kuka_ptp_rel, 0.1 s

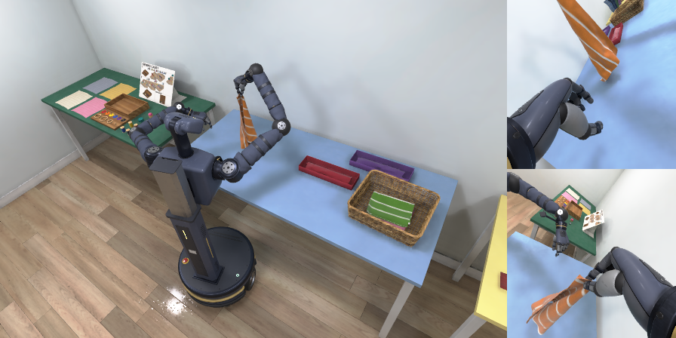R joints 120 41 -70 80 119 -84 -8, 502 -132 455, 9 17 -98, 46 87 19, 0, tips 15 38 126, 17 51 126, 6 45 63, -11 43 56, -22 42 51. L joints 81 57 -72 97 122 -59 -45, 532 159 154, 6 -29 -95, -22 93 -30, 26, tips 15 -19 124, 15 -75 125, 6 -44 74, -10 -40 66, -21 -39 60. Torso joints 578. Base. Camera -918 -794 1336, 66 30 -69, 32 -94 -10

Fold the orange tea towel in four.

R: PTP_REL {A1 0.32, A2 0.16, A3 0.10, A4 -0.36, A5 0.27, A6 -0.35, A7 -0.14}
L: PTP_REL {A1 -0.59, A2 -0.99, A3 0.60, A4 -1.24, A5 0.93, A6 -1.10, A7 -1.79}
L: GRIP(26.3)
SET_torso({t1 -0.8})
